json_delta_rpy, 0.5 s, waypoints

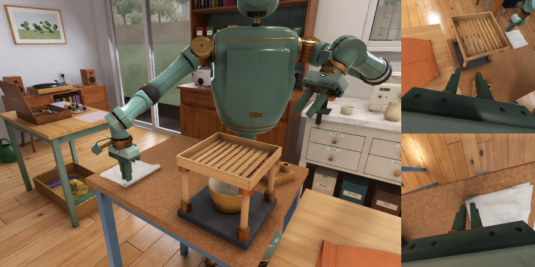R 449 -522 891, 0 0 -100, -60 -80 1, 11. L 530 39 1146, 25 -59 -77, -92 -39 0, 34. Base. Camera 1183 -274 1334, -93 2 -36, 2 100 -1

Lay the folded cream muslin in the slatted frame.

{"right": {"position": {"x": -1.0, "y": -0.6, "z": -26.8}, "grip": 0.25}, "left": {"position": {"x": 0.1, "y": 0.1, "z": -0.1}}}
